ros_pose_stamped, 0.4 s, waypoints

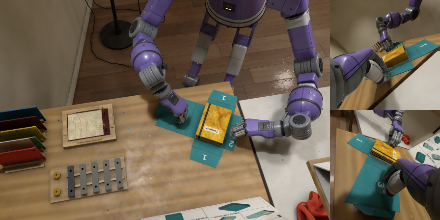R 509 -35 836, 0 -2 -100, 16 99 -2, 22, tips 15 27 124, 21 63 125, 4 65 125, -13 66 122. L 495 214 840, 14 -43 -89, -27 85 -45, 10, tips 15 -35 124, 21 -60 125, 4 -60 125, -12 -60 122. Base. Camera 1033 138 1902, -43 -18 -88, -40 92 0
right_pose: {position: {x: 0.5092, y: -0.0348, z: 0.8360}, orientation: {x: 0.078, y: 0.997, z: -0.008, w: 0.002}}
right_gripper: {position: 0.0217}
right_thumb: {thumb_x: 0.0150, thumb_y: 0.0270, thumb_z: 0.1241}
right_index: {index_x: 0.0211, index_y: 0.0627, index_z: 0.1246}
right_middle: {middle_x: 0.0040, middle_y: 0.0648, middle_z: 0.1247}
right_ring: {ring_x: -0.0125, ring_y: 0.0664, ring_z: 0.1217}
left_pose: {position: {x: 0.4951, y: 0.2140, z: 0.8403}, orientation: {x: -0.151, y: 0.960, z: -0.231, w: 0.038}}
left_gripper: {position: 0.0101}
left_thumb: {thumb_x: 0.0148, thumb_y: -0.0347, thumb_z: 0.1243}
left_index: {index_x: 0.0210, index_y: -0.0599, index_z: 0.1250}
left_middle: {middle_x: 0.0043, middle_y: -0.0597, middle_z: 0.1249}
left_ring: {ring_x: -0.0123, ring_y: -0.0603, ring_z: 0.1217}
base: {forward: 0.0000, left: 0.0000, turn_left: 0.000}

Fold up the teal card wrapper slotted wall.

right_pose: {position: {x: 0.5093, y: -0.0368, z: 0.8283}, orientation: {x: 0.079, y: 0.997, z: -0.014, w: 0.000}}
right_gripper: {position: 0.0246}
right_thumb: {thumb_x: 0.0150, thumb_y: 0.0280, thumb_z: 0.1250}
right_index: {index_x: 0.0212, index_y: 0.0689, index_z: 0.1265}
right_middle: {middle_x: 0.0040, middle_y: 0.0668, middle_z: 0.1258}
left_pose: {position: {x: 0.4954, y: 0.2110, z: 0.8390}, orientation: {x: -0.151, y: 0.961, z: -0.231, w: 0.037}}
left_gripper: {position: 0.0138}
left_thumb: {thumb_x: 0.0138, thumb_y: -0.0307, thumb_z: 0.1252}
left_index: {index_x: 0.0210, index_y: -0.0600, index_z: 0.1250}
left_middle: {middle_x: 0.0043, middle_y: -0.0592, middle_z: 0.1249}
left_ring: {ring_x: -0.0124, ring_y: -0.0609, ring_z: 0.1218}
base: {forward: 0.0001, left: -0.0001, turn_left: 0.000}
